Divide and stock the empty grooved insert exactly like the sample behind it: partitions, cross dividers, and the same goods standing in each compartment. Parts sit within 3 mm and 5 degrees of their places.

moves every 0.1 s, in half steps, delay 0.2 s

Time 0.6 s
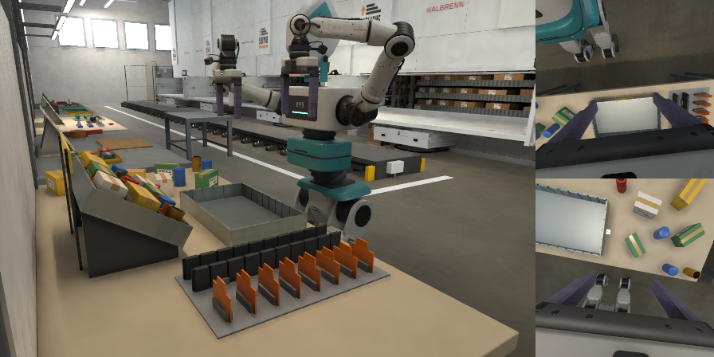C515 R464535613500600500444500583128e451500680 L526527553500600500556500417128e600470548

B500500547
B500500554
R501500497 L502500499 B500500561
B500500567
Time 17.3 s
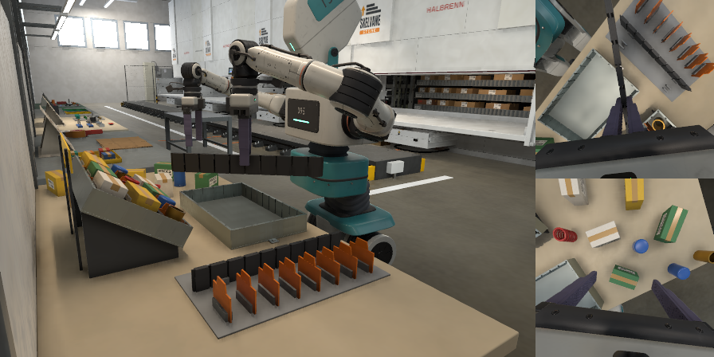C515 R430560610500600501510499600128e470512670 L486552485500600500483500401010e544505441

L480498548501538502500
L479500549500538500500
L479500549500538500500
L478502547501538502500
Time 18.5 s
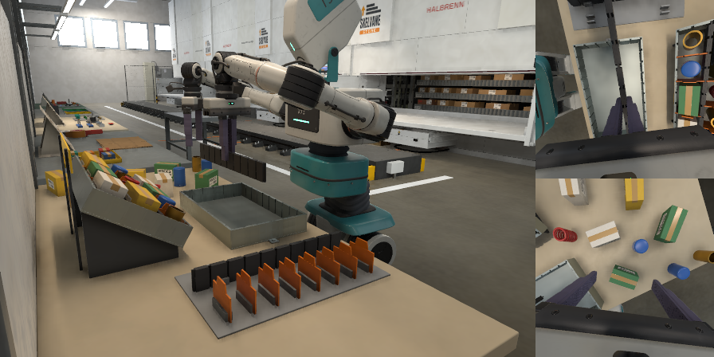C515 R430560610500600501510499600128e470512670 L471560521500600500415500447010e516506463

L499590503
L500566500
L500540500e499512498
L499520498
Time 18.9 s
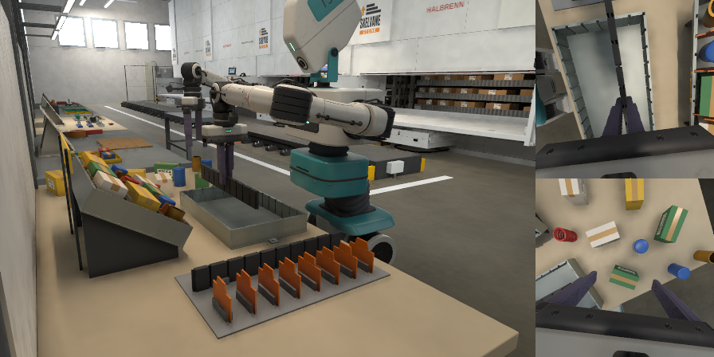C515 R430559610500600500510500600128e470512670 L470579524500600500414500448010e514515463

L500508500
L502504499
hold
hold
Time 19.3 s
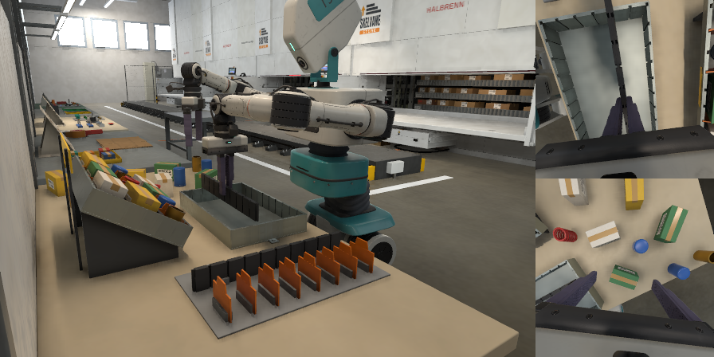C515 R430559610500600500510500600128e470512670 L470585524500600500414500448010e514517462

hold
L499502498499500498500
L499506498
L500512500
L500518500
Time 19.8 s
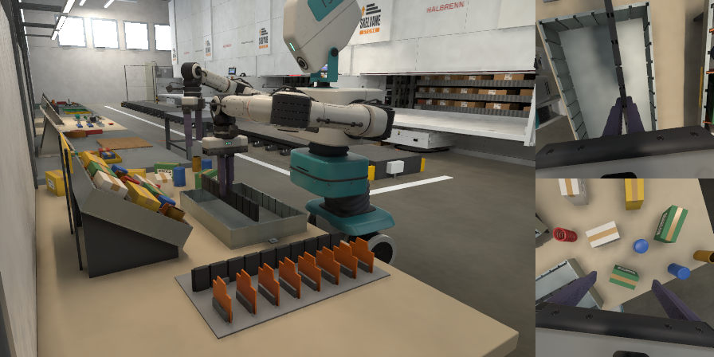C515 R430560610500600500510500600128e470512670 L470585523500600500414500448010e514517462

L500532500
L500544500
L500538500
L500524500
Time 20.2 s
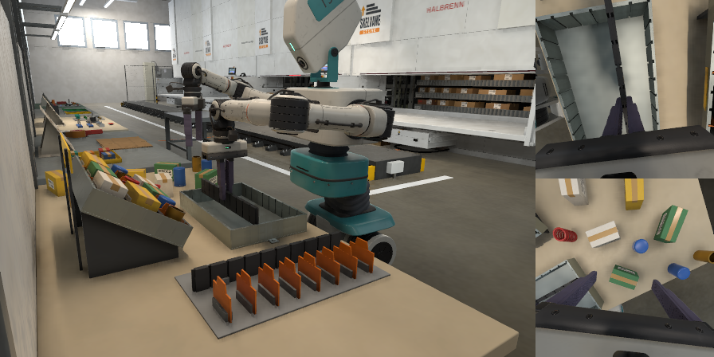C515 R430560610500600500510500600128e470512670 L470590524501600500414500448010e513519463

L500520500
L500520500
L500514500
L500506500
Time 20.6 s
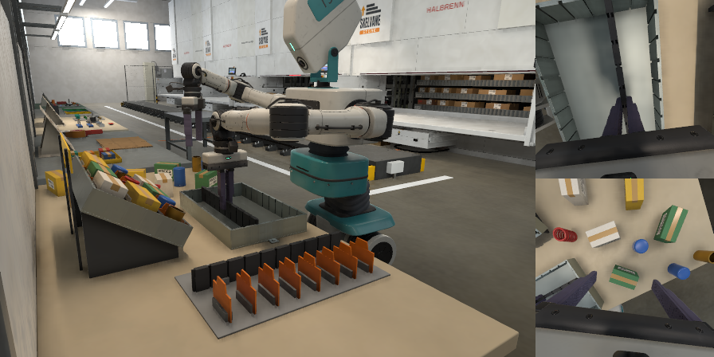C515 R430560610500600500510500600128e470512670 L470597524500600500414500448010e513523462

hold
L499500498497500499500
hold
hold
L502502499499500498522
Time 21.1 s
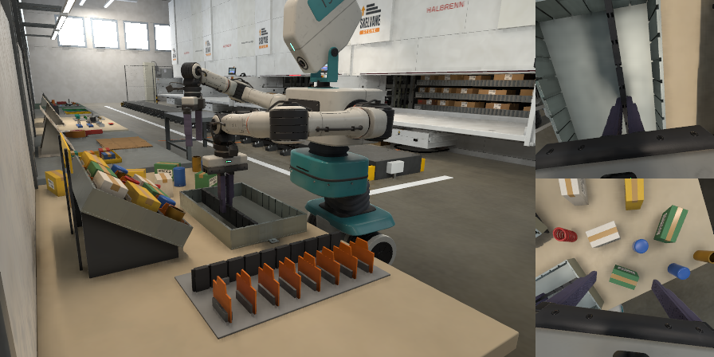C515 R430559610500600500510500600128e470512670 L469599524500600500414500448010e513524462

hold
hold
hold
hold
hold
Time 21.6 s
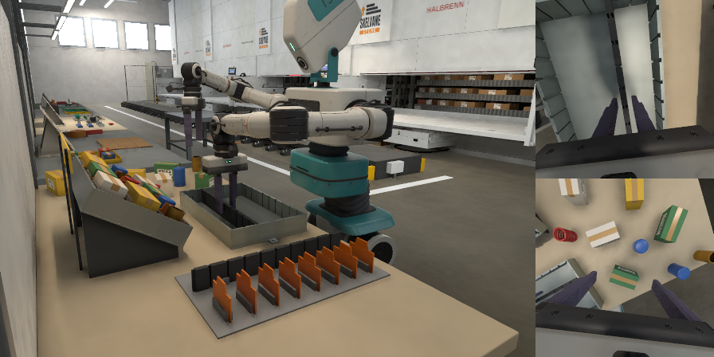C515 R430560610500600500510500600128e470512670 L470599523500600500414500448032e513525462

L500496500
L500482500
L501464497
L511446476500494500500
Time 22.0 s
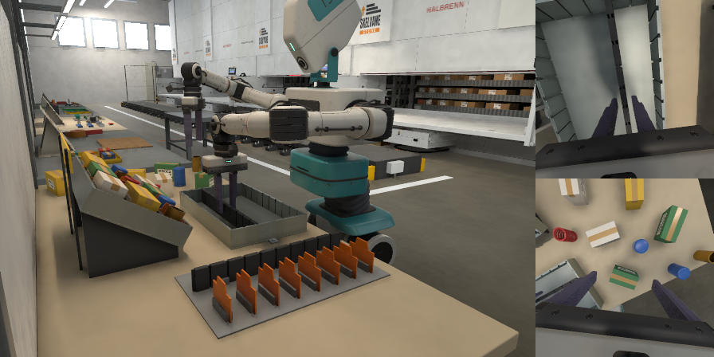C515 R430560610500600500510500600128e470512670 L470598523500600500414500448032e513524463

L521438454500488500500e535466462
L527458441500478500500e544474453
L528482440500466500500e547484454
L528494440499462498500
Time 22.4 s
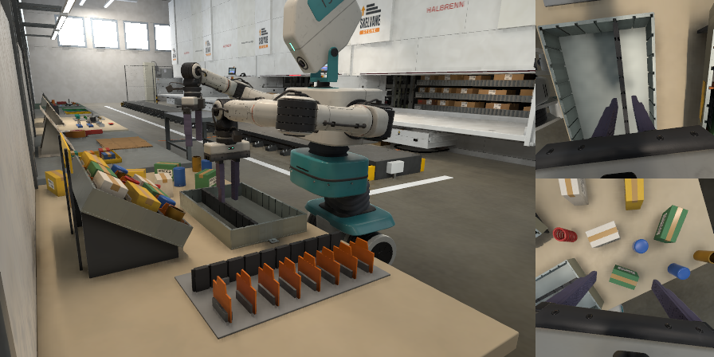C515 R430559610500600500510500600128e470512670 L473587517500600500418500443032e517519458

L528496440499462498500
L528496442500462500500
L528498442500462500500
L527498441499462498500
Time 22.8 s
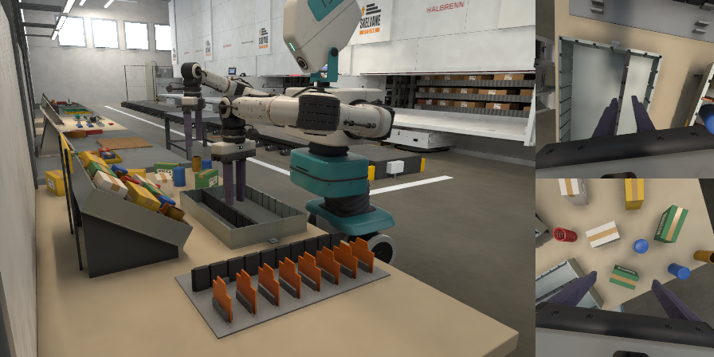C515 R430560610500600500510500600128e470512670 L479585503500600500438500422032e527517448

L527496441499462498500
L528496442500462500500
L528498442500462500500
L527498441500462500500e554498478
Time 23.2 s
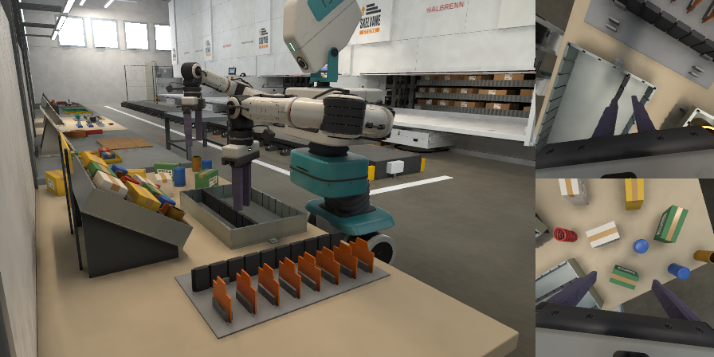C515 R430560610500600500510500600128e470512670 L485584490500600500463500407032e539518440

L527496441499462498500e554496480
R500500500 L528496442499462498500e555498482
L528496442500462500500
L527496441500462500500
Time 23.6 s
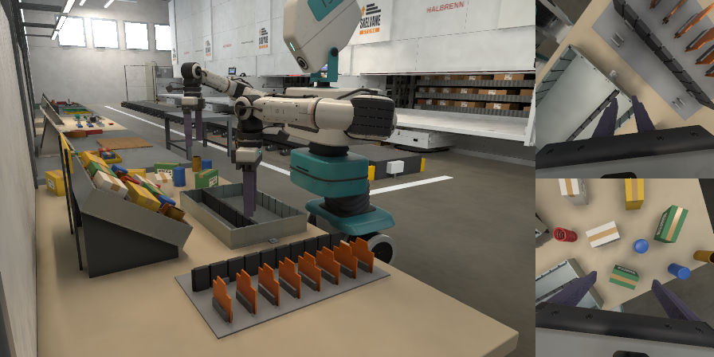C515 R430560610500600500510500600128e470512670 L491584476500600500496500400032e554518434

L527498441499462498500
L527498441499462498500
L527496441500462500500
L528496440500462500500
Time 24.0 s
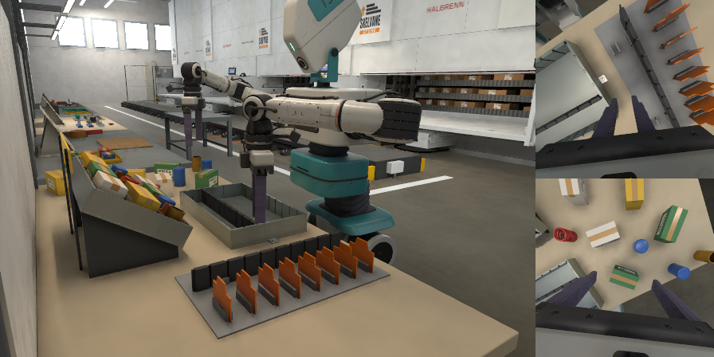C515 R430559610500600500510500600128e470512670 L497583464500600500522500402032e563519432

L530498439500464500500
L527506438500474500500
L525514442499484498500
L515518464
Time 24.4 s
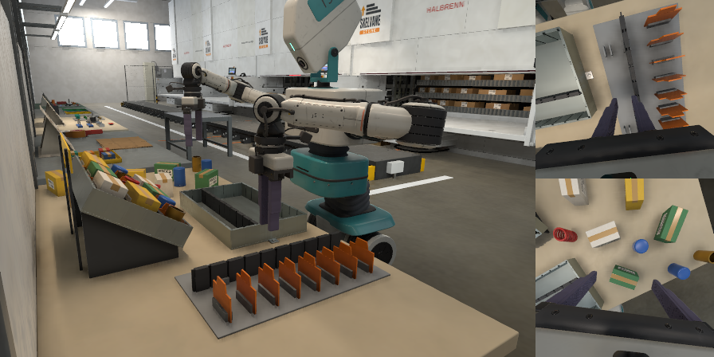C515 R430559610500600500510500600128e470512670 L503583451499600501548501412032e574521431

L505518490
L500514500
L500508500498500501500
hold
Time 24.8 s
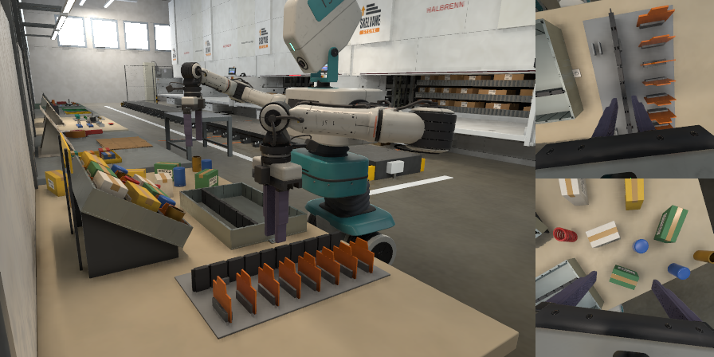C515 R430559610500600500510500600128e470512670 L506586444500600500552500414032e579523431

hold
hold
L500512500
L500526500
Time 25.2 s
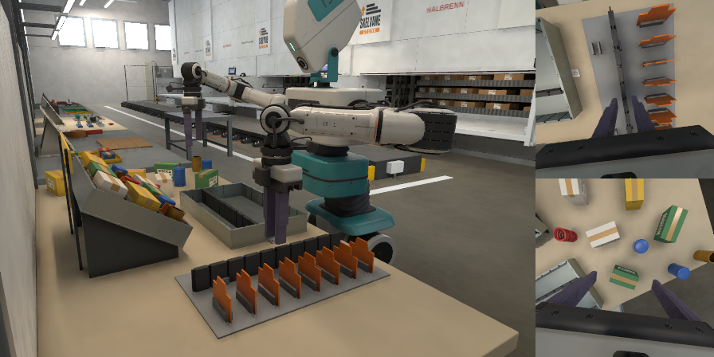C515 R430559610500600500510500600128e470512670 L506587444500600500552500414032e580523431

L500542500
L500548500e500506500
L500540500e500502500
L498524501
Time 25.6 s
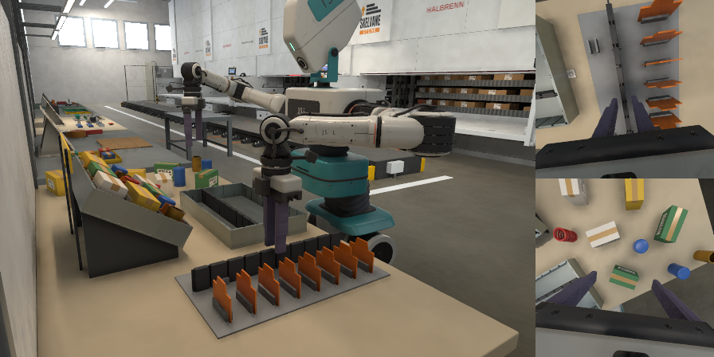C515 R430559610500600500510500600128e470512670 L506594444500600500552500414032e580524431

L498512501
hold
hold
L500500500500500500468
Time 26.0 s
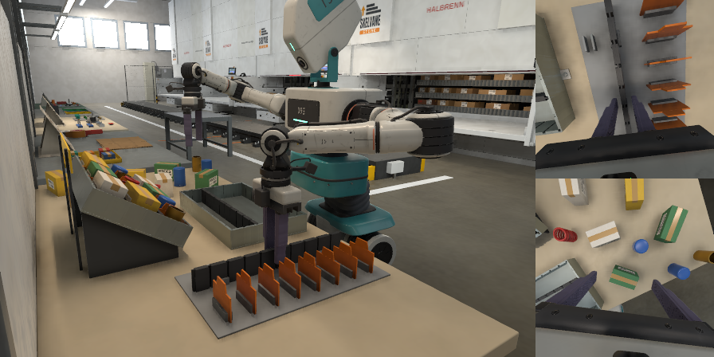C515 R430559610500600500510500600128e470512670 L506599444500600500552500414032e579525431

hold
hold
hold
hold
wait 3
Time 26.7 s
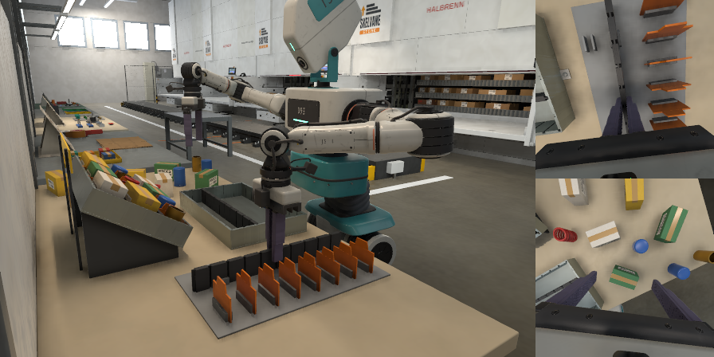C515 R430559610500600500510500600128e470512670 L506599444500600500552500414010e579525431

L500496500
L500484500
L500466500
L500444500
L500422500
L500404500
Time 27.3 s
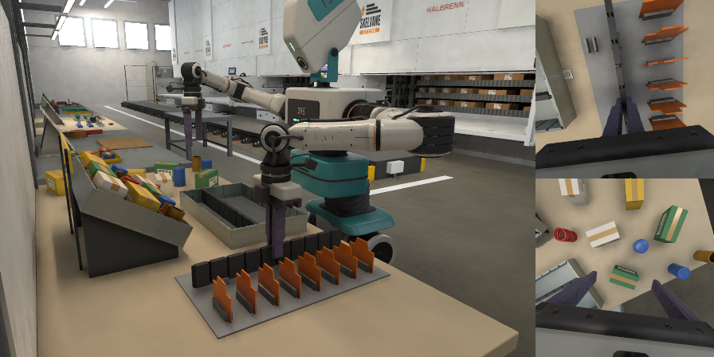C515 R430559610500600500510500600128e470512670 L506595444500600500552500414010e580524431

L500398504
L496400524e481464503
L492410543500504500500
L486436561500516500500
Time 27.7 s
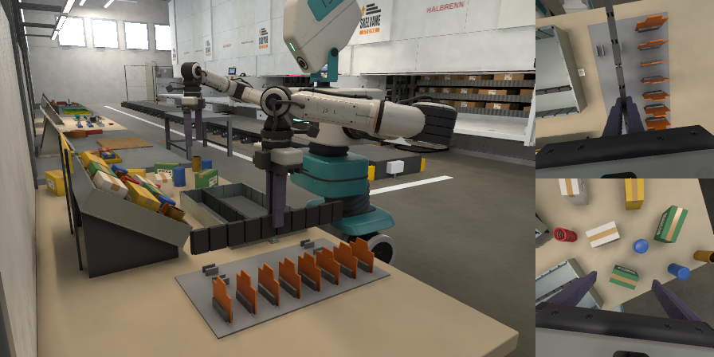C515 R430559610500600500510500600128e470512670 L506575445499600500552500414010e579520431

L484464572502528499500
L484486572499536498500
L486496568500538500500
L487502565503536501500
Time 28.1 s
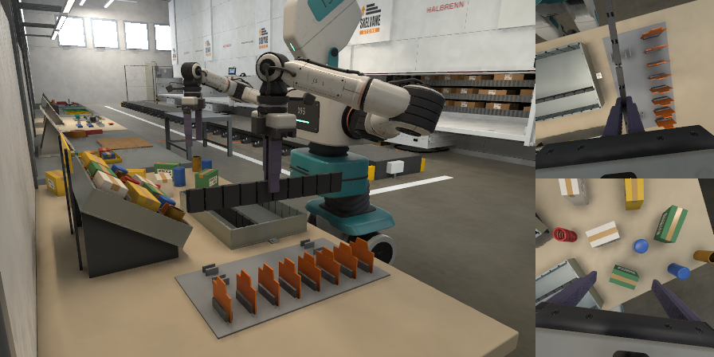C515 R430559610500600501510499600128e470512670 L503561457500600500541500409010e571513432

L486506563502536499500
L486510563500538500500
L486512563501538502500e458490512
L487514562500536500500e458490512
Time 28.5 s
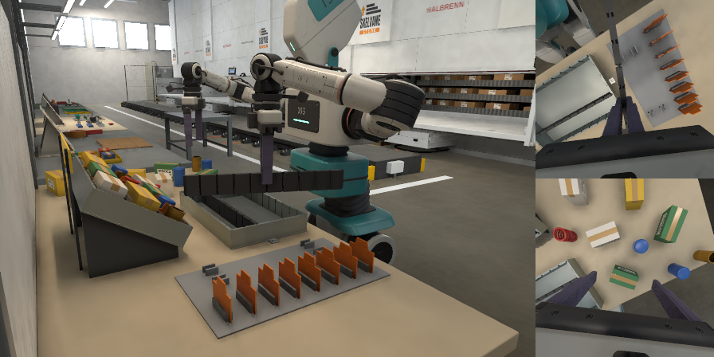C515 R430559610500600501510499600128e470512670 L500561474500600499510499401010e559511434

L487514562500536500500e455492514
L486514563502538499500e453496515
L486514563503538501500
L487516562501536502500
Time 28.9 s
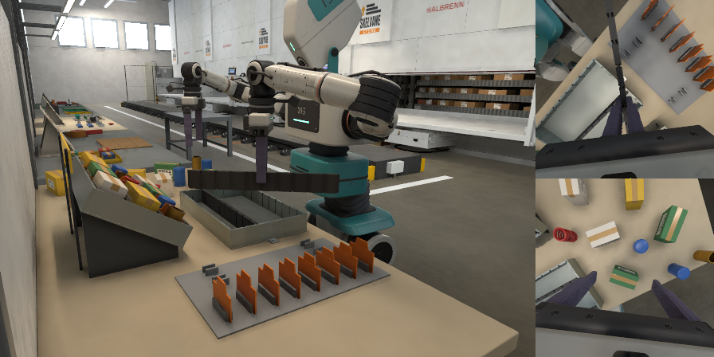C515 R430559610500600501510499600128e470512670 L497564486500600499485499401010e552509436

L487516562500536500500
L487514562500536500500
L485514562500536500500
L486514561500538500500
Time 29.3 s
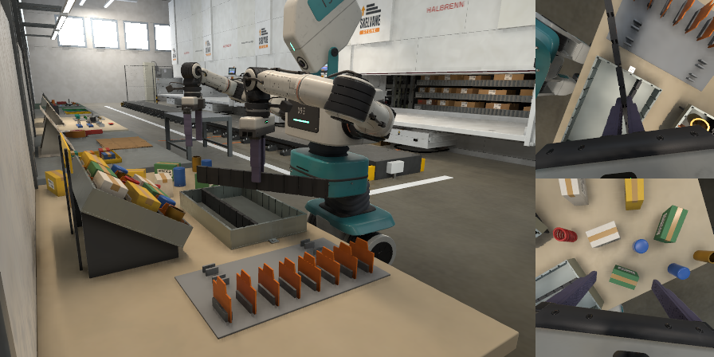C515 R430559610500600501510499600128e470512670 L494568502500600499454500411010e537509443

L487516562503538501500e453500534
L487516562503536501500
L486516563500536500500
L484518569500534500500
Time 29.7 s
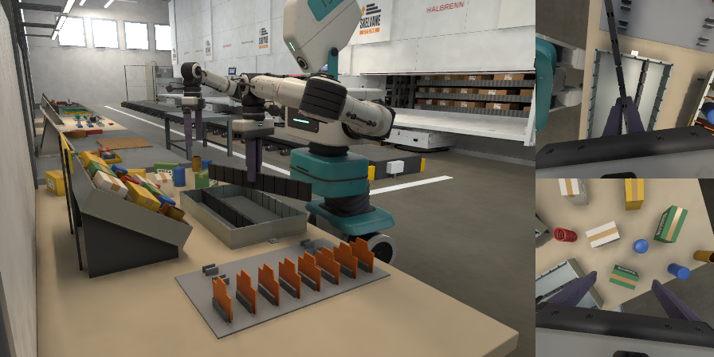C515 R430559610500600501510499600128e470512670 L491571514500600500433500426010e528510449

L484524572501530502500
L489538557501520502500
L493548538
L495540518
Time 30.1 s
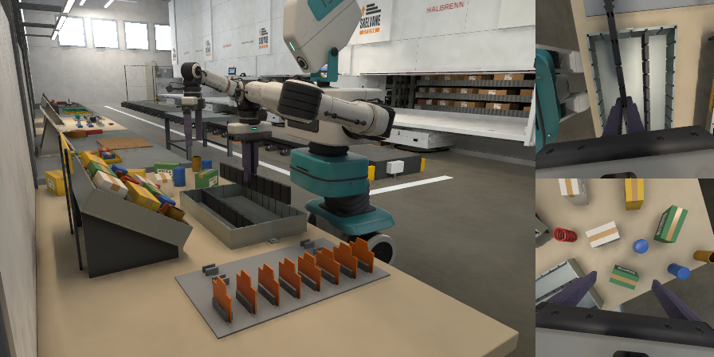C515 R430559610500600501510499600128e470512670 L488576529500600500416500445010e517512460

L499524506
L500512500
hold
L500502500
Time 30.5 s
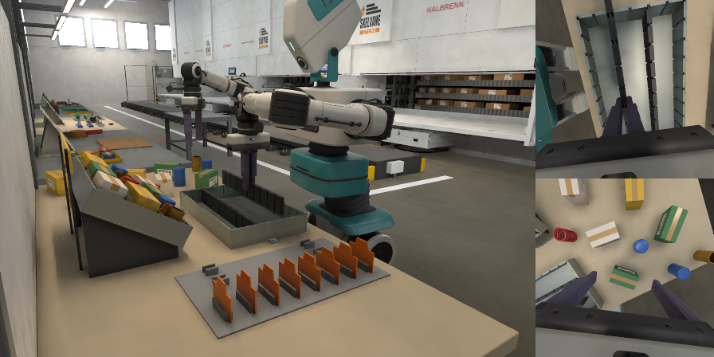C515 R430559610500600501510499600128e470512670 L487584534500600500415500448010e513516463

hold
hold
hold
L500502500500502500500
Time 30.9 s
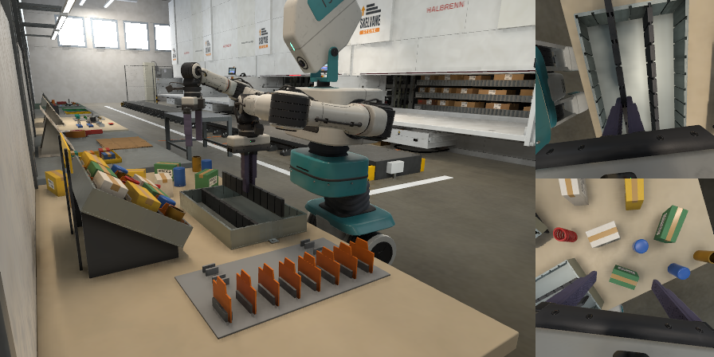C515 R430559610500600500510500600128e470512670 L487585534500600500415500448010e513516463

L498506501
L498512501e498502504
L500518500e500500500
L500532500
L500542500
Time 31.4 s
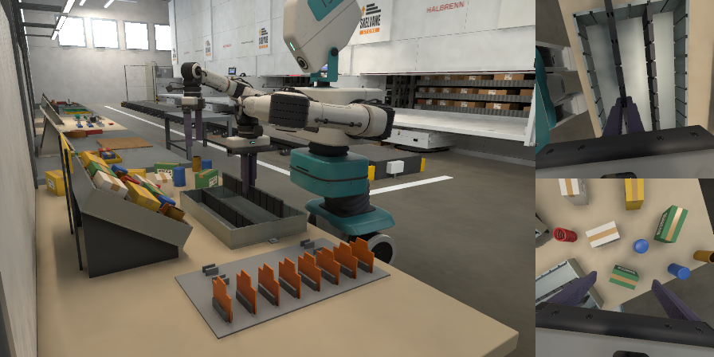C515 R430560610500600500510500600128e470512670 L487587534500600500414500449010e513517464

L500536500
L500524500
L500520500
L500520500
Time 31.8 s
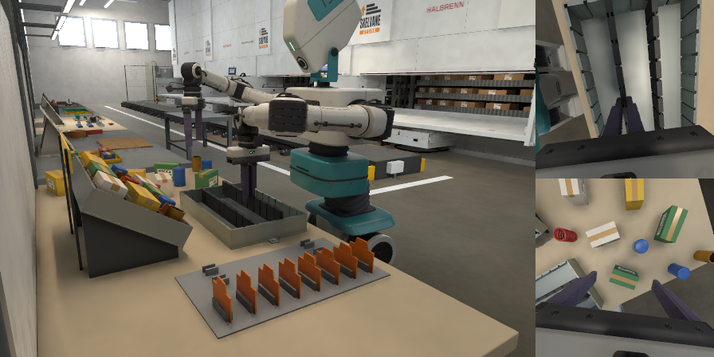C515 R430559610500600500510500600128e470512670 L487594534500600500414500448010e512520464

L500514500
L500506500
hold
hold
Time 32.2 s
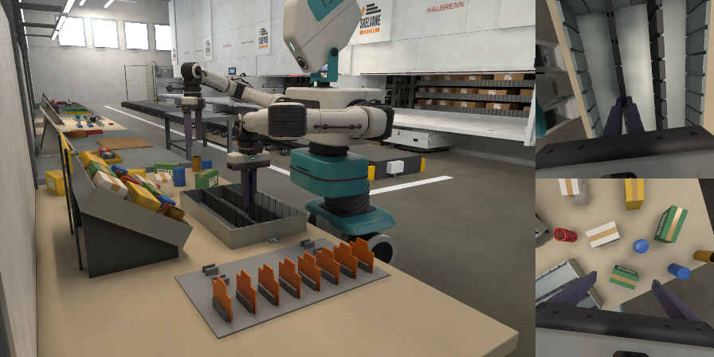C515 R430559610500600500510500600128e470512670 L487599534500600500414500449010e512523464

L500500500500500500522
hold
hold
hold
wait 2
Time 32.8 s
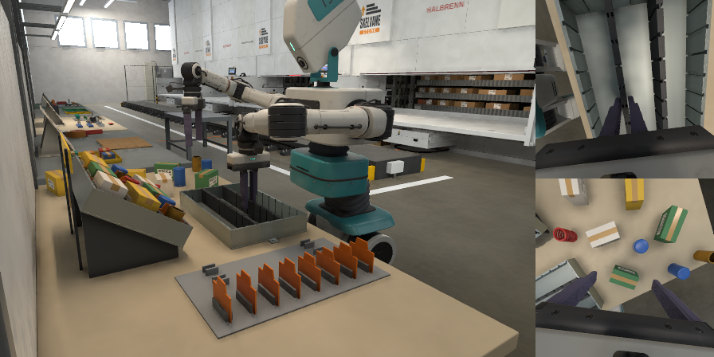C515 R430559610500600500510500600128e470512670 L487599534500600500414500449027e512523464

L500498500
L500486500
L501468497
L505446482
L513434464499500498503
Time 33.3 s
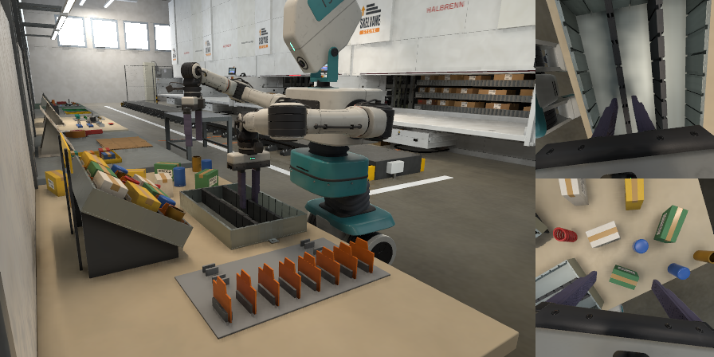C515 R430559610500600500510500600128e470512670 L487597534500600500414500449032e512522464

L526452436
L534478415500500500496
L542490405e584498423
L546492405499500498491e588498433
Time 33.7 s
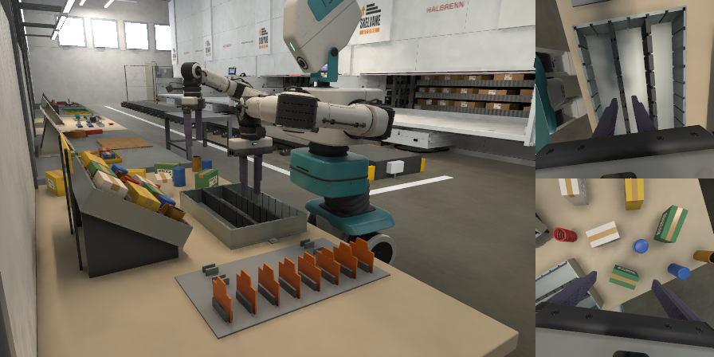C515 R430559610500600500510500600128e470512670 L489586526500600500414500449032e518517457

L550494410e594500439
L552494410
L555492411
L557492414
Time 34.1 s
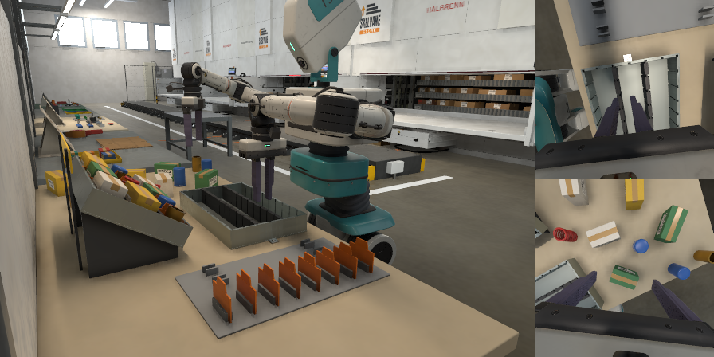C515 R430559610500600500510500600128e470512670 L499584505499600500414500449026e538517441

L561492417
L564492417499500498503
L568492420
L570492423
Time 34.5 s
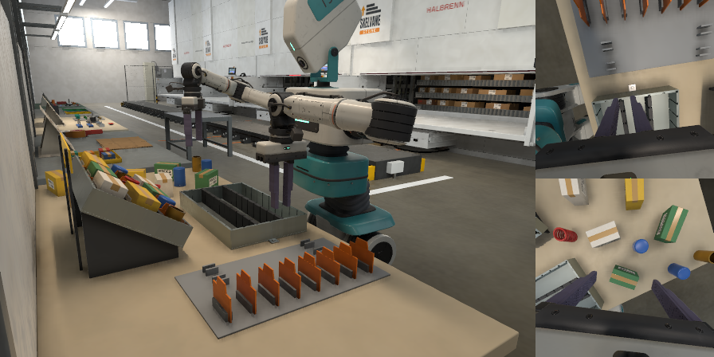C515 R430559610500600500510500600128e470512670 L512582486500600500414500449026e564520432

L572492426499500498495
L573492428
L577492430
L579492431497498499505
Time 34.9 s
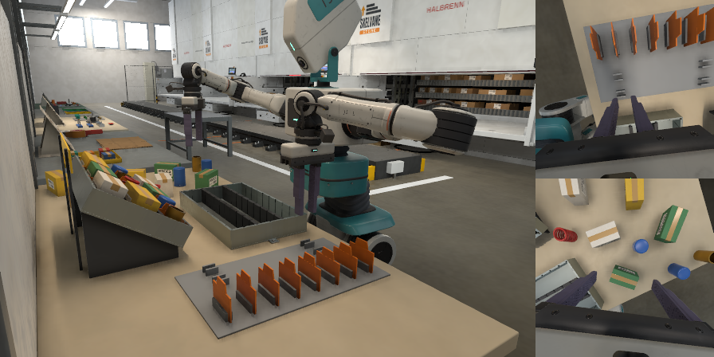C515 R430559610500600500510500600128e470512670 L527580469500600501414500449029e592524433

L583492436e601528555
L580494443e585532555
L564506455
L545516470
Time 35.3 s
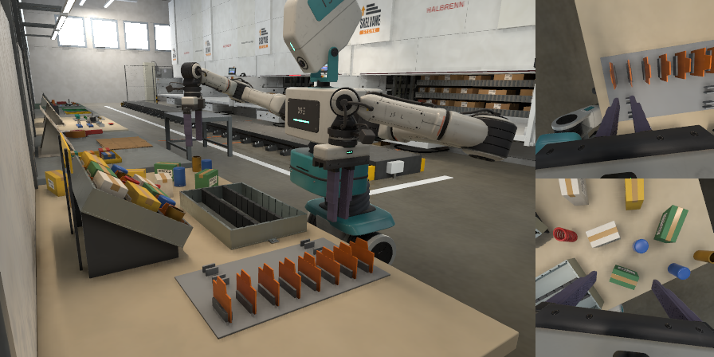C515 R430560610500600500510500600128e470512670 L545578454499600500414499448024e617529443

L525518484e523496521
L507516493e514488510
L499512498500500500500
hold
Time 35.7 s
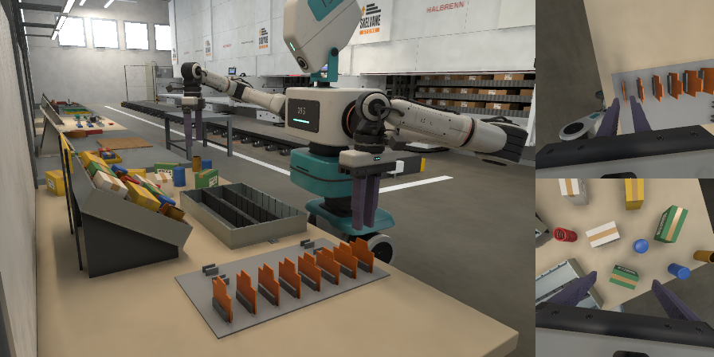C515 R430560610500600500510500600128e470512670 L555581447500600500414500448024e628532452

L500502500
hold
hold
L500514500
L500528500
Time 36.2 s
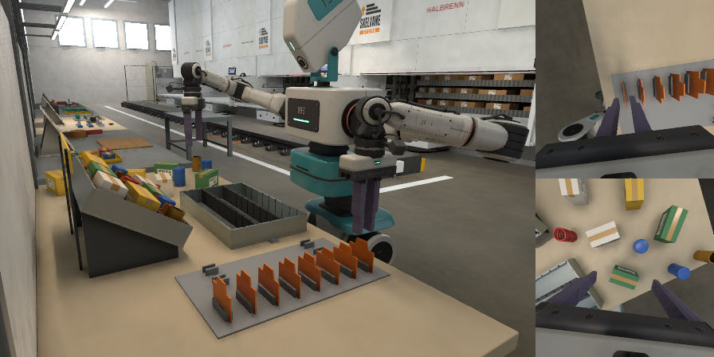C515 R430559610500600500510500600128e470511670 L555583447500600500414500448024e629531452

L500542500
L500552500
L500544500
L501526502
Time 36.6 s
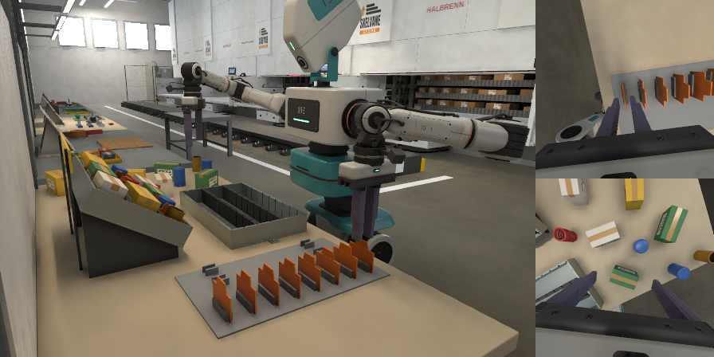C515 R430559610500600500510500600128e470511670 L555590447500600500414500448024e630530453

L501512502
hold
hold
L500498500500500500476
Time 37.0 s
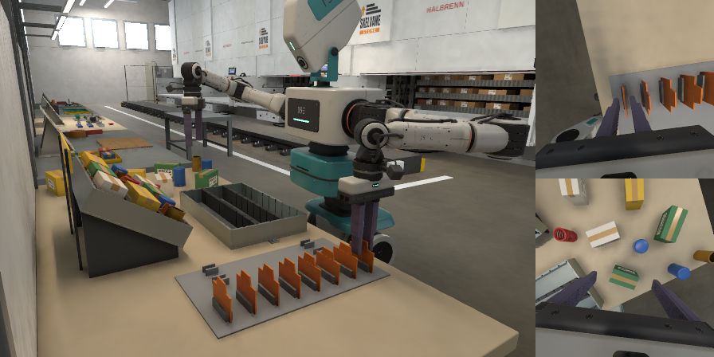C515 R430559610500600500510500600128e470511670 L556595447500600500414500448024e631530454

hold
hold
hold
hold
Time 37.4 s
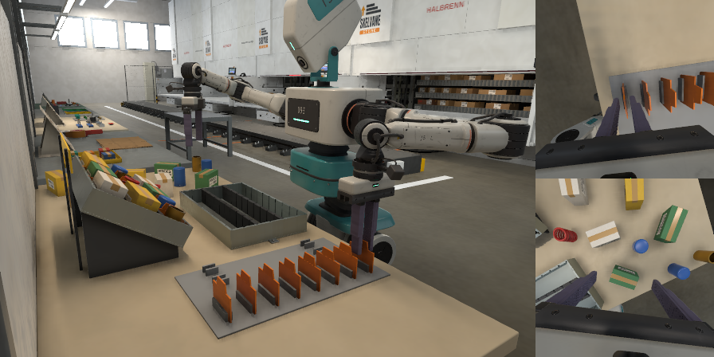C515 R430559610500600500510500600128e470511670 L556595447500600500414500448024e631530454

hold
L500498500
L500486500
L500468500e492508495
L498446501e493510493
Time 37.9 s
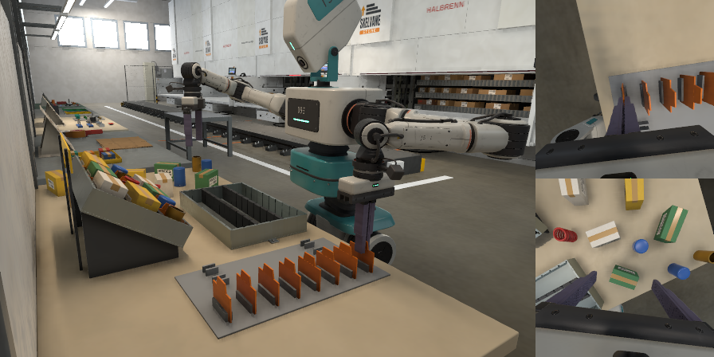C515 R430559610500600500510500600128e470511670 L556595447500600500414500448002e631530454

L493432504e483504485
L468438520500506500500e457496461
L439454538501512497500e427486437
L423476551501522497500
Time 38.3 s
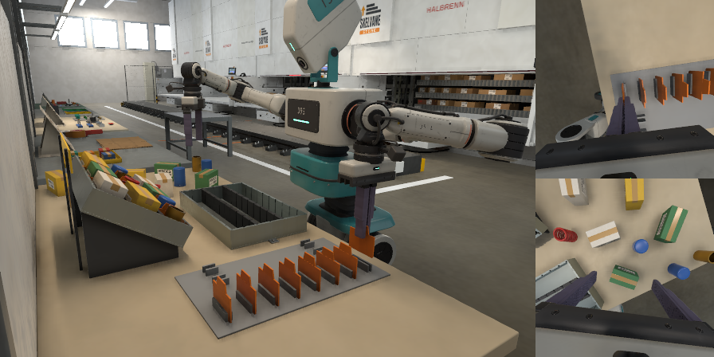C515 R430559610500600500510500600128e470511670 L555584447499600500415499448002e629531452

L420492557500530500500
L425500564501536502500
L427500565501536502500
L428500566501536502500
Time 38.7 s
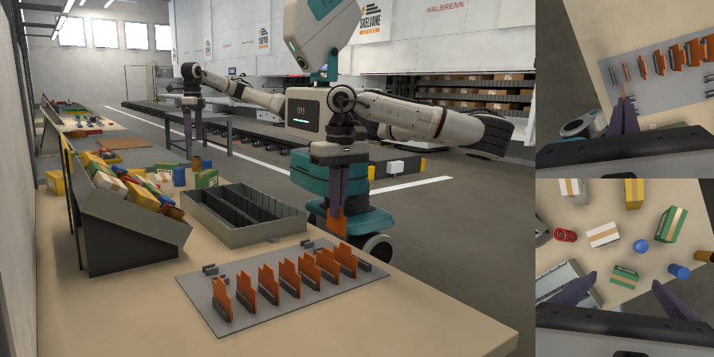C515 R430559610500600501510499600128e470511670 L540577458501600499407500462002e610527439

L430498570503536501500
L434498572503538501500
L437500573501538502500e387482498
L440500573501536502500e389478508
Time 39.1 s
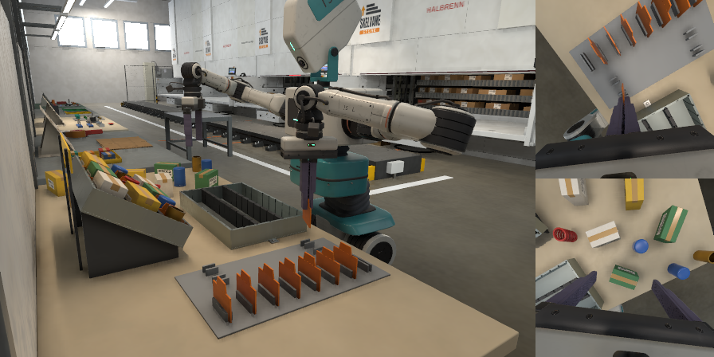C515 R430559610500600501510499600128e470511670 L524577473501600499401500489002e585523431

L442498577501536502500e389482518
L444498580501536502500
L449498580501536502500
L451498580501536502500
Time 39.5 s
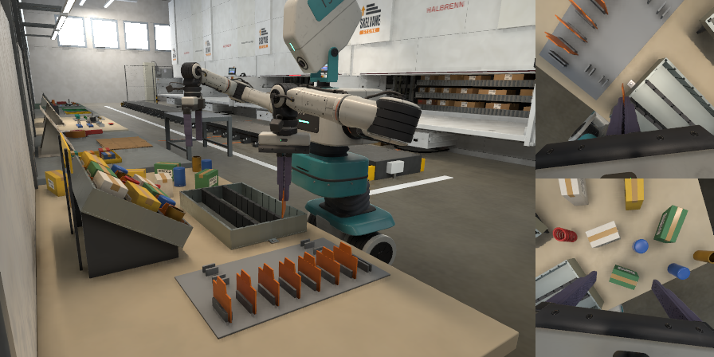C515 R430559610500600501510499600128e470512670 L511577489500600499402501518002e559519433

L453500584501536502500
L457500586501536502500
L461498588501536502500e416490562
L464498589501536502500e422492568
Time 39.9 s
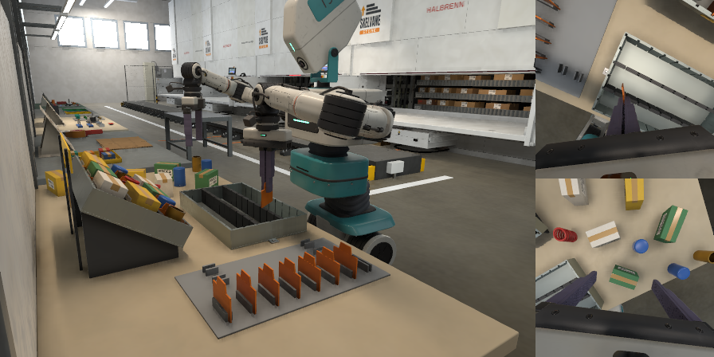C515 R430559610500600501510499600128e470512670 L500577507500600499410501545002e536517442

L465500591501536502500e431494567
L469500590503538501500e436496575
L472498591502536499500e444494576
L475498596501532502500
